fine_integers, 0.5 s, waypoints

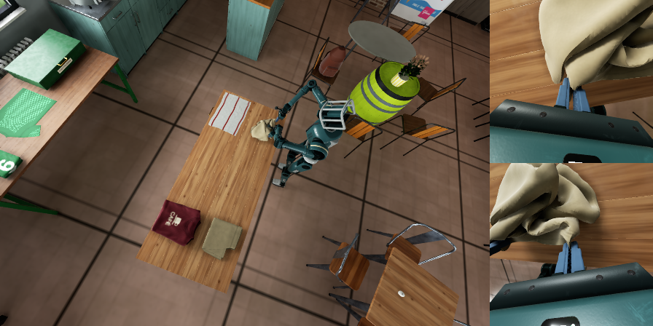R 425 -191 900, 17 24 -95, 19 -96 -21, 3. L 428 3 877, 19 -3 -98, -39 -92 -4, 8. Base. Camera 555 1141 2724, 0 -37 -93, -92 -37 15
42486,-19118,90034,-28851,-2515,-2872,293,42752,327,87662,-30595,6257,-3052,836,0,0,0

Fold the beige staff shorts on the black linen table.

43414,-18745,96034,-29669,-2585,-3626,242,42934,2556,93662,-30570,6302,-3080,494,20,9,-7
